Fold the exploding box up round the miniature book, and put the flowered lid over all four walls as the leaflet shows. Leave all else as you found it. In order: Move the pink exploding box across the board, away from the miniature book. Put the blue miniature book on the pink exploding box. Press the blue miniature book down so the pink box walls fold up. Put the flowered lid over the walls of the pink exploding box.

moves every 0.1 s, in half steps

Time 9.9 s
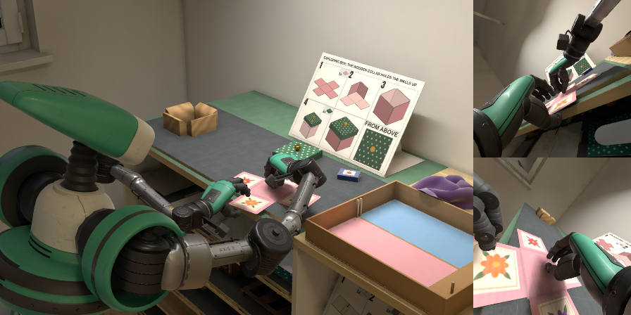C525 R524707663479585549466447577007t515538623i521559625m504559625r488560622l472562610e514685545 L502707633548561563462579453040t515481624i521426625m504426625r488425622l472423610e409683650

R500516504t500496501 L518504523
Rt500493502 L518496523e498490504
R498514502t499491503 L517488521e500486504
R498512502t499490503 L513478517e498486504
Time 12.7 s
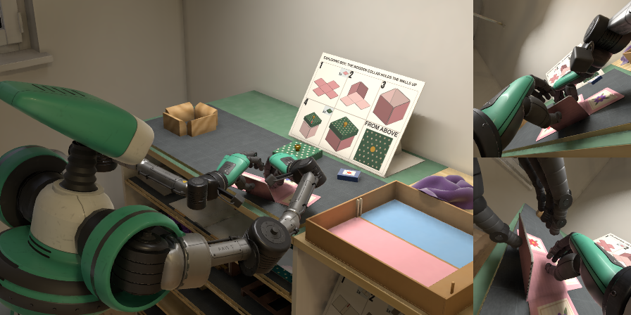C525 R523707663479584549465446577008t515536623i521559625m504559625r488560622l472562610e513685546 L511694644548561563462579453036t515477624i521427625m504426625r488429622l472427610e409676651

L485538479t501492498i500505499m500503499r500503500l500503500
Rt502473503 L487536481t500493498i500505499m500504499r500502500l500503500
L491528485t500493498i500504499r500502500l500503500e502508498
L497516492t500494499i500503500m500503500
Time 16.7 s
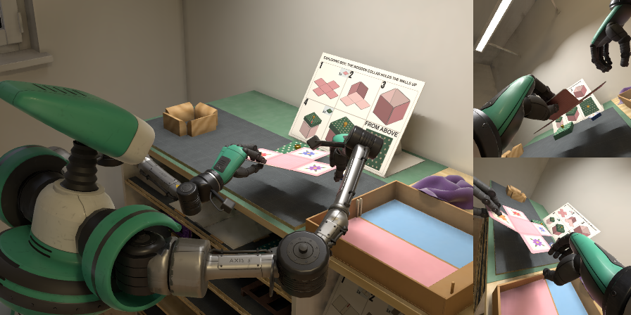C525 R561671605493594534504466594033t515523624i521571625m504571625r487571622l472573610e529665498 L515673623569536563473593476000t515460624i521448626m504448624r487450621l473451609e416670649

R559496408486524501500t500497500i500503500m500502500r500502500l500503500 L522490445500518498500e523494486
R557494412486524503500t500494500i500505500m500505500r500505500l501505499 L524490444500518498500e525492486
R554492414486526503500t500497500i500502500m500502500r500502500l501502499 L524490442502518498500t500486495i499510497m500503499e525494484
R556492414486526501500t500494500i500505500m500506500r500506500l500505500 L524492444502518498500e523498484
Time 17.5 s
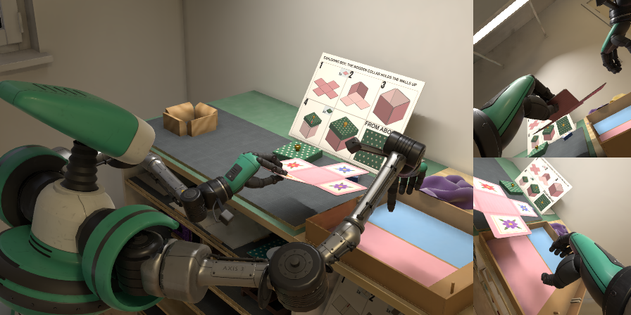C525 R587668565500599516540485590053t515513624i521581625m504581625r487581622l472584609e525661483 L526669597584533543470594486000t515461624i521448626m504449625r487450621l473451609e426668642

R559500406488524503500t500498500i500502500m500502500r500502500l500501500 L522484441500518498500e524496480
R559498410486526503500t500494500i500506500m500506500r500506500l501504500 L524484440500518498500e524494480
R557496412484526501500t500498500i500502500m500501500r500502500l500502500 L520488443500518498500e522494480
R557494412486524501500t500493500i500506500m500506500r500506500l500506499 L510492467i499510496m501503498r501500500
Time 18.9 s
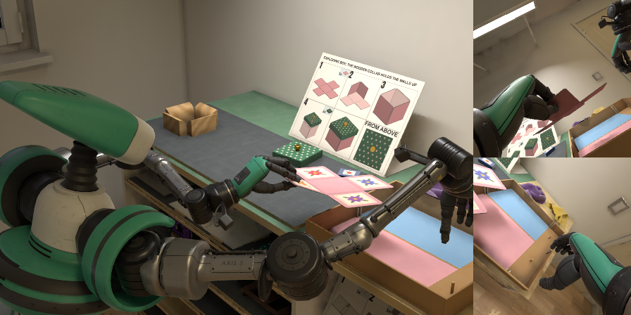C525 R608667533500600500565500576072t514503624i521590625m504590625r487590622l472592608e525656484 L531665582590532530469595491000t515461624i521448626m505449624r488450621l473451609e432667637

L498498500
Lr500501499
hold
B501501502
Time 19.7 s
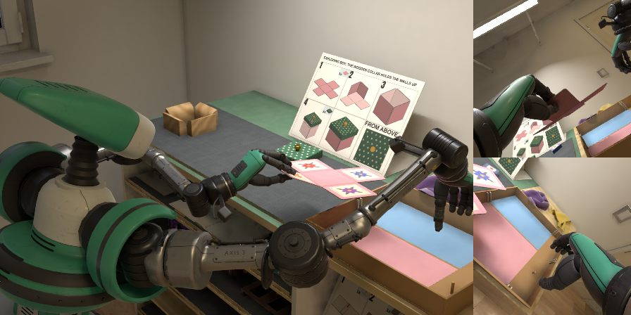C525 R607668548500600500562500578072t514503624i521590625m504590625r487590622l472592608e526656494 L529665594589532533469595490000t515461624i521448626m505449624r488450621l473450609e428666643

B525528525
R498498502500500500500 B528532529
B531536531
B533539533
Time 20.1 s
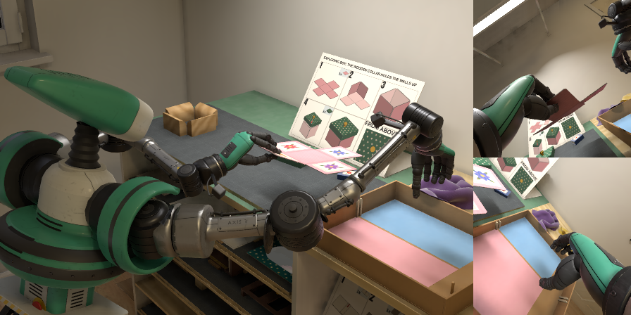C525 R604668585500600500555500583072t514503624i521590625m504590625r487590622l472592608e528656522 L521665625585532541470595487000t515461624i521448626m505449624r488450621l473450609e417667664

R498496504 B534541536
B535542537
B535542536
B534541535
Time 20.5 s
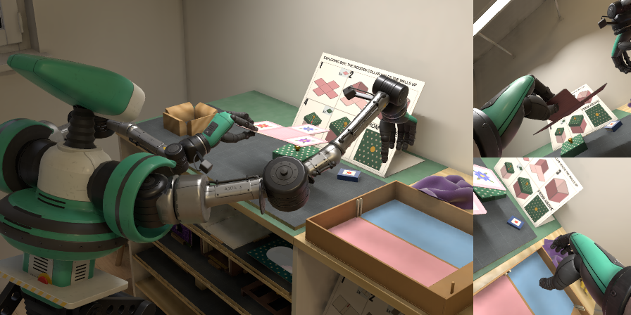C525 R594667632500600500546500589072t514503624i521590625m504590625r487590622l472592608e526656560 L508665662580532550472595484000t515461624i521448626m505449624r488450621l473450609e401666688

B532538533
B530534530
B526531527
B522526523
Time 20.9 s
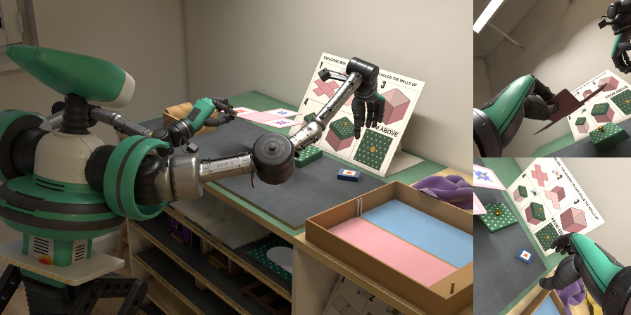C525 R583668668500600500538500593072t514503624i521590625m504590625r487590622l472592608e521656592 L494665690576532557474595481000t515461624i521448626m505449624r488450621l473450609e384666707

B518521518
B514515513
B508509508
hold
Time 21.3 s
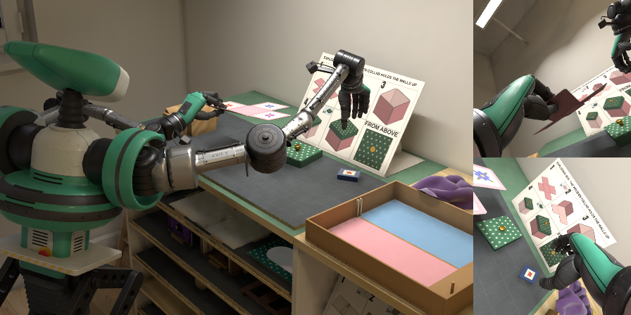C525 R578667682501600500534500594072t514503624i521590625m504590625r487590622l472592608e518656606 L488665701574532559474595480000t515461624i521448626m505449624r488450621l473450609e376666716

hold
R503534490
R505572492
R506586494500502500500
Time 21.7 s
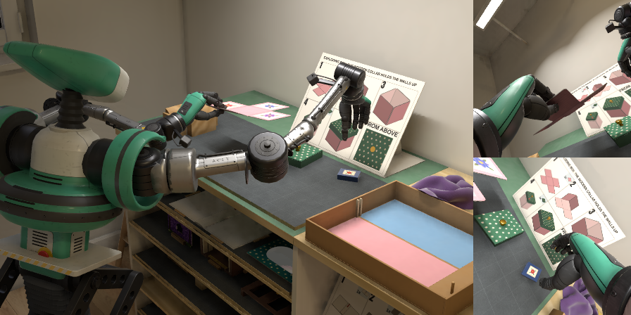C525 R578677680501600500535500594072t514503624i521590625m504590625r487590622l472592608e518660602 L488665700574532560474595480000t515461624i521448626m505449624r488450621l473450609e376666716

R507580492
R507580488
R507576490
R504548494 Lt500487495m500504498l499500500
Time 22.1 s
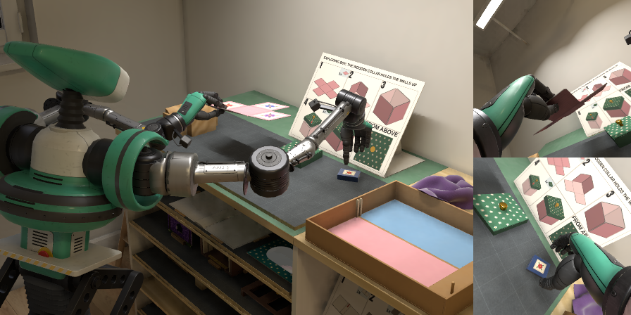C525 R580694678500600500535500594072t514503624i521590625m504590625r487590622l472592608e518666596 L489665700574532560474595480000t515461624i521448626m505449624r488450621l473450609e376666716

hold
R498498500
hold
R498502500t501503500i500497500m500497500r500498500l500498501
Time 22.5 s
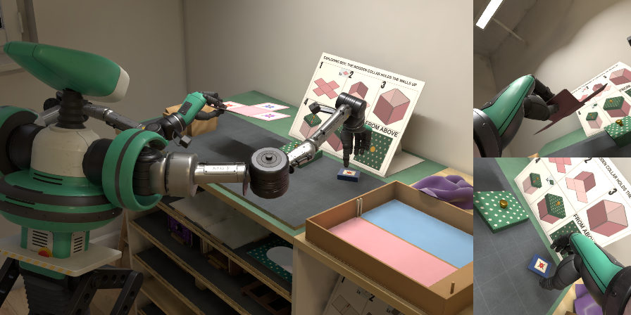C525 R580695678501600500535500594072t514503624i521590625m504590625r487590622l472592608e518666595 L488665700574532560474595480000t515461624i521448626m505449624r488450621l472450609e376666716

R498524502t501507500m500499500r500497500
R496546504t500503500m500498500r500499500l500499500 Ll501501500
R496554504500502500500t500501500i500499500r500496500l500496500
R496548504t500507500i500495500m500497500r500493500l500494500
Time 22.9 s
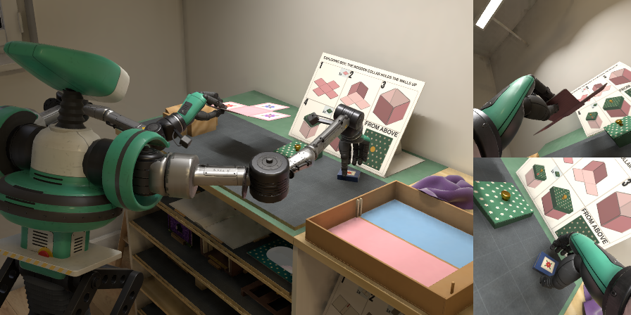C525 R579704679500600500536500593065t515508624i521587625m504588625r487586622l473585610e518668593 L489665700574532560474595480000t515461624i521448626m505449624r488450621l473451609e376667716

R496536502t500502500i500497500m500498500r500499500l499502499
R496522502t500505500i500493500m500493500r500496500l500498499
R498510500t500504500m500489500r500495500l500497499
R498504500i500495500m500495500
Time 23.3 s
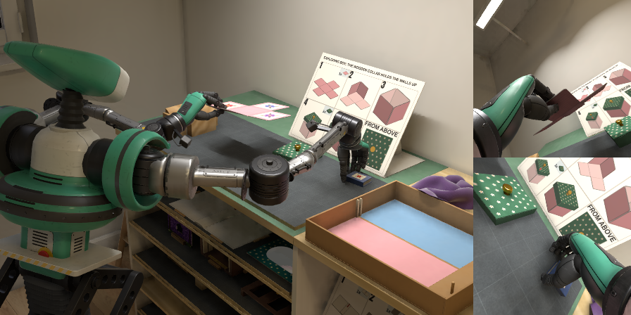C525 R579708679501600500536499593051t515514624i521579625m504581626r487580622l473582609e518669592 L488665700574532560474595480000t515461624i521448626m505449624r488450621l473451609e376666716

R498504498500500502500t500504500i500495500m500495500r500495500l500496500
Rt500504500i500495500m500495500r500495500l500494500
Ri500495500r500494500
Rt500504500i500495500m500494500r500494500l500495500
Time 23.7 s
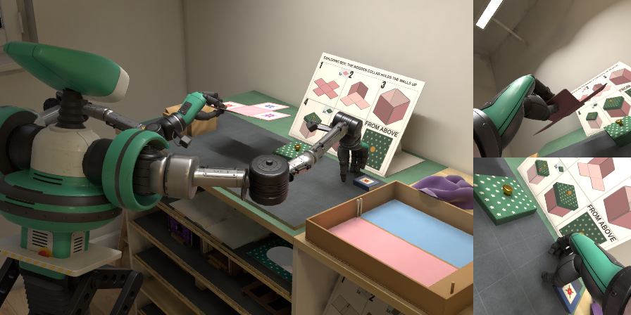C525 R579708679500600501536499593044t515517624i521573625m503579626r487574622l473576609e518669592 L488665700574532560474595480000t515461624i521448626m505449624r488450621l473451609e376666716

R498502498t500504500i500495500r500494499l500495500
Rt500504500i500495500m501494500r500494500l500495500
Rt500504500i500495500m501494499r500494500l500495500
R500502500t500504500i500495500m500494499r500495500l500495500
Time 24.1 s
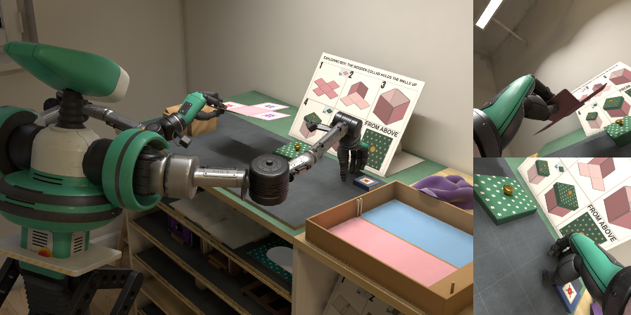C525 R578708679500600501536499593034t515521624i521567625m504573625r487566622l473570609e518669592 L488665700574532560474595480000t515461624i521448626m505449624r488450621l473451609e376667716

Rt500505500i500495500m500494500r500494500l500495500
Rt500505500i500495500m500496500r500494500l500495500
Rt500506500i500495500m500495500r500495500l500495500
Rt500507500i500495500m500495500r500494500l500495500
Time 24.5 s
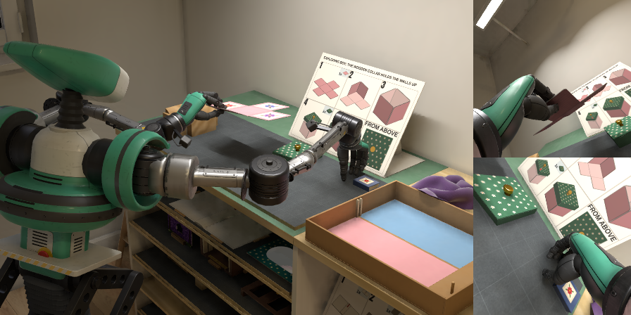C525 R578708679500600500536500593025t515523625i521560625m504567625r487559622l472563609e518669592 L488665700574532560474595480000t515461624i521448626m505449624r488450621l473451609e376666716

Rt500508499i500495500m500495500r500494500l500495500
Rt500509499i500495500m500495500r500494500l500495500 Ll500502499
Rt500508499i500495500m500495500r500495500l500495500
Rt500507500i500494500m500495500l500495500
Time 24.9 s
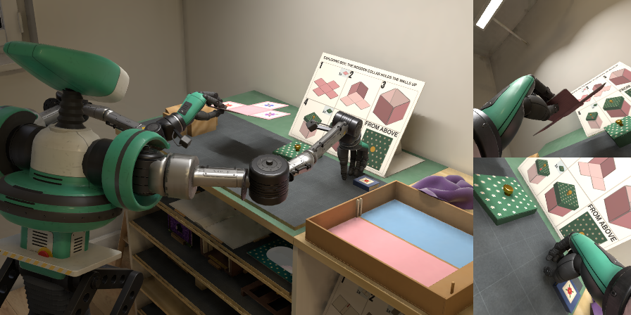C525 R578708679500600500536500593013t515529625i521554626m504560625r487552622l472557609e518669592 L488665700574532560474595480000t515461624i521448626m505449624r488450621l473452609e376666716

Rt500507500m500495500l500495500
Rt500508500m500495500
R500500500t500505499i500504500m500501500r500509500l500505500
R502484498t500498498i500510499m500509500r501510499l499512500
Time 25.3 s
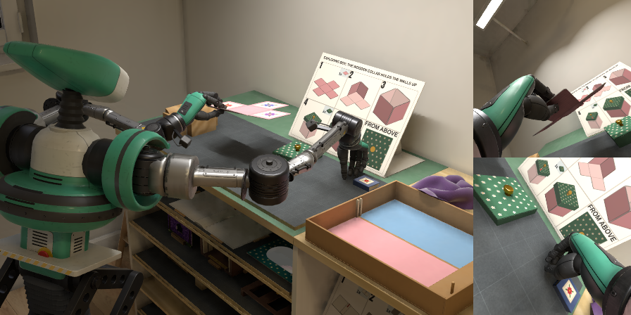C525 R578708679500600500536500593006t515534625i521553626m504557625r487556622l472556609e518669592 L488665700574532560474595480000t515461624i521448626m505449624r488450621l473452608e376666716

R506464494t500502499i500507500m500501500r500504500l500505500
R509454491500504498500t500498500i500507500m500503500r500505500l501506500e500484500
R509460487500510500500t500499500i500504500
R511472481500518500500t500492500i500509500m500508500r500509500l500509500
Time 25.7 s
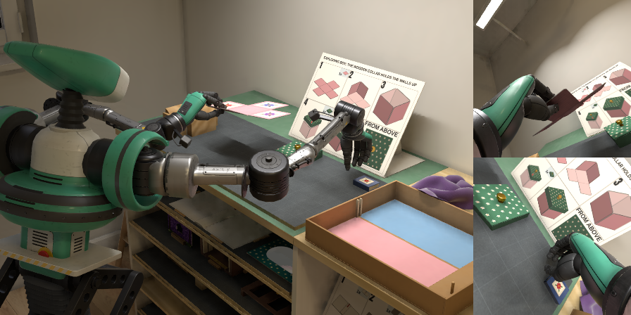C525 R580699676500600500541500591015t515532624i521562625m504562625r488563622l473565609e518667592 L488665700574532560474595480000t515461624i521448626m505449624r488450621l473452608e376666716

R516486477500526500500t500498500i500502500m500501500r500502500l500502500 Ll502500500
R520492473500532500500t500495500i500505500m500505500r500505500l500505500
R520494471500534500500t500498500i500502500m500502500r500502500l500502500
R520494473500534500500t500493500i500507500m500508500r500507500l500507500
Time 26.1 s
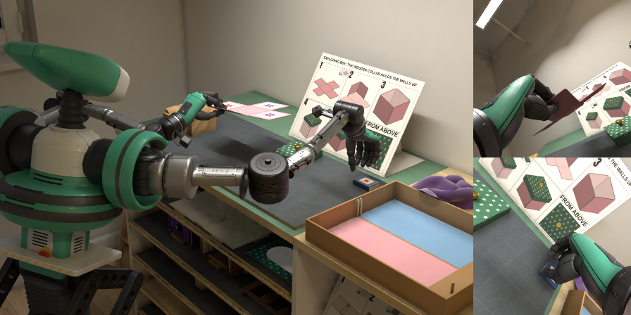C525 R584698672500600500559500581025t515527624i521567625m504567625r488568622l472570609e518666589 L489665700574532560474595480000t515461624i521448626m505449624r488450621l474451609e376666716

R520494473500534500500t500498500i500501500m500501500r500501500l500501500
R522494474500534500500t500494500i500505500m500505500r500506500l500505500
R524494474500534500500t500490500i500510500m500509500r500510500l500509500 Ll499500500
R515494483500522498500t500485500i500515500m500515500r500513500l500515500
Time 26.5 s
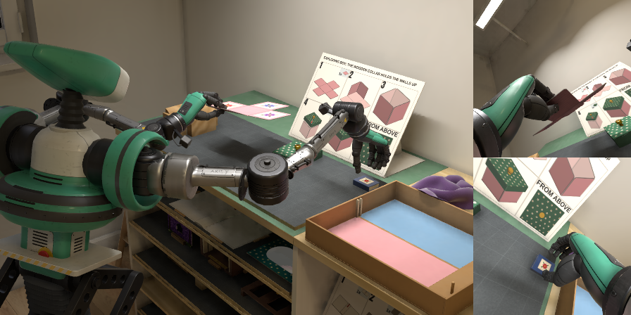C525 R590697665500600501579500561044t515517624i521577625m504577625r487578622l472579610e517666587 L489665700574532560474595480000t515461624i521448626m505449624r488450621l473451609e376666716

Rt500484500i500516500m500516500r500515500l501513499
Rr500511500l501507499
Rt500494500
hold
Rm500501500l500501500
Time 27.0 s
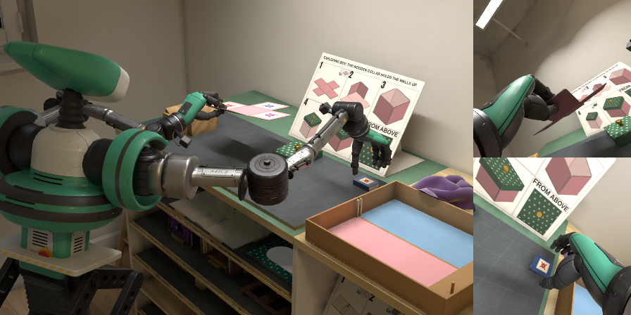C525 R590696665501600501580499560071t515503624i521590625m504590625r487591622l473590609e517666586 L489665700574532560474595480000t515461624i521448626m505449624r488450621l473451609e376666716

R498500500
R498500502l500501500
Rl500502499
hold
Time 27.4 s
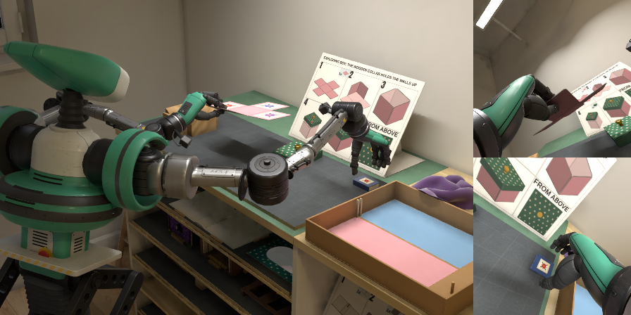C525 R590696665501600501580499560072t515503624i521590625m504590625r487591622l473590609e517666587 L489665700574532560474595480000t515461624i521448626m505449624r488450621l473451609e376666716

hold
R498520502500502502500r500497500l499500500
R498540504t500505500i500497500m500499500r500494500l499498500
R500548504498502500500t500502500i500498500m500498500r500499500l499500500
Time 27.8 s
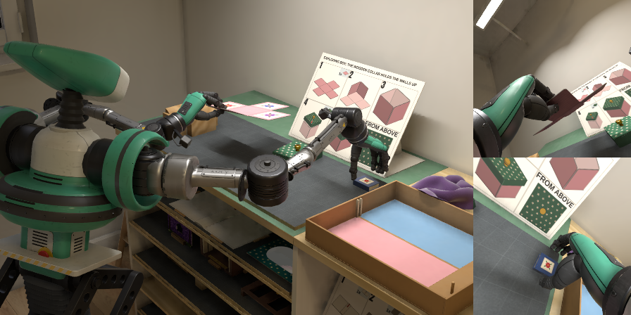C525 R589702666500600500580500560068t515506624i521588625m504590625r487587622l473585610e517667586 L488665700574532560474595480000t515461624i521448626m505449624r488450621l473451609e376666716

R502540500t500506500i500493500m500492500r500496500l499496499
R500528500t500510500i500488500m500488500r500491500l499494499
R500516498t500511500i500488500m500488500r500488500l500493499
Rt500511500i500489500m500488500r500488500l500492499
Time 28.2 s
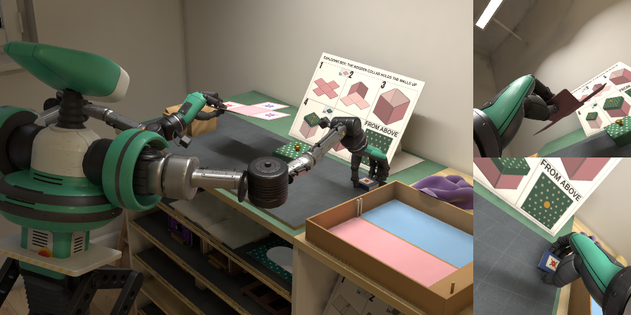C525 R590708666500600500581500559045t515516625i521576625m504577626r487577622l472578609e517668586 L489665700574532560474595480000t515461624i521448626m505449624r488450621l473451609e376666716

R500500500t500509500i500495500m500494500r500495500l500496500
Rt500498500i500495500m500494500r500494500l500495500
Rt500502499i500498499m500499499r500498499l500494500
Rt501511498i500495499m500498499r500498499
